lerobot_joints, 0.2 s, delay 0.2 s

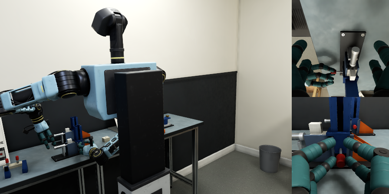R joints 24 0 -98 60 -66 -85 -149, 443 39 68, 100 0 2, 0 -100 0, 11, tips 19 -15 129, 19 12 128, -19 15 130, -19 -14 130. L joints 64 57 -82 95 -93 68 35, 478 232 130, 0 -26 -97, 100 0 0, 104, tips 19 60 131, 19 -60 131, -19 -60 131, -19 60 131. Torso joints 822. Base. Camera -825 547 579, 77 -62 -17, -63 -78 -4
{"right_j1.pos": 24.3, "right_j2.pos": 0.2, "right_j3.pos": -97.8, "right_j4.pos": 60.2, "right_j5.pos": -66.2, "right_j6.pos": -84.9, "right_j7.pos": -149.3, "right_grip.pos": 10, "right_thumb_x.pos": 18.5, "right_thumb_y.pos": -14.7, "right_thumb_z.pos": 128.8, "right_index_x.pos": 18.6, "right_index_y.pos": 12.2, "right_index_z.pos": 127.7, "right_middle_x.pos": -18.6, "right_middle_y.pos": 15.1, "right_middle_z.pos": 130.3, "right_ring_x.pos": -18.6, "right_ring_y.pos": -13.9, "right_ring_z.pos": 130.4, "left_j1.pos": 64.4, "left_j2.pos": 56.8, "left_j3.pos": -82.3, "left_j4.pos": 94.6, "left_j5.pos": -92.8, "left_j6.pos": 68.3, "left_j7.pos": 35.0, "left_grip.pos": 94, "left_thumb_x.pos": 18.6, "left_thumb_y.pos": 60.3, "left_thumb_z.pos": 130.6, "left_index_x.pos": 18.6, "left_index_y.pos": -60.4, "left_index_z.pos": 131.0, "left_middle_x.pos": -18.6, "left_middle_y.pos": -60.3, "left_middle_z.pos": 130.8, "left_ring_x.pos": -18.6, "left_ring_y.pos": 60.0, "left_ring_z.pos": 130.9, "t1.pos": 821.5, "forward.pos": 0.0, "left.pos": 0.0, "turn_left.pos": 0.0}

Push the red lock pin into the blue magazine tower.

{"right_j1.pos": 25.1, "right_j2.pos": -0.3, "right_j3.pos": -97.3, "right_j4.pos": 58.7, "right_j5.pos": -65.8, "right_j6.pos": -83.6, "right_j7.pos": -148.7, "right_grip.pos": 0, "right_thumb_x.pos": 18.5, "right_thumb_y.pos": 0.8, "right_thumb_z.pos": 122.1, "right_index_x.pos": 18.6, "right_index_y.pos": -9.3, "right_index_z.pos": 116.3, "right_middle_x.pos": -18.6, "right_middle_y.pos": -16.0, "right_middle_z.pos": 112.9, "right_ring_x.pos": -18.6, "right_ring_y.pos": 16.9, "right_ring_z.pos": 113.0, "left_j1.pos": 64.4, "left_j2.pos": 56.8, "left_j3.pos": -82.3, "left_j4.pos": 94.6, "left_j5.pos": -92.8, "left_j6.pos": 68.3, "left_j7.pos": 35.0, "left_grip.pos": 93, "left_thumb_x.pos": 18.6, "left_thumb_y.pos": 60.2, "left_thumb_z.pos": 130.7, "left_index_x.pos": 18.6, "left_index_y.pos": -60.3, "left_index_z.pos": 131.0, "left_middle_x.pos": -18.6, "left_middle_y.pos": -59.8, "left_middle_z.pos": 130.9, "left_ring_x.pos": -18.6, "left_ring_y.pos": 60.0, "left_ring_z.pos": 131.0, "t1.pos": 821.5, "forward.pos": -0.1, "left.pos": 0.0, "turn_left.pos": 0.0}
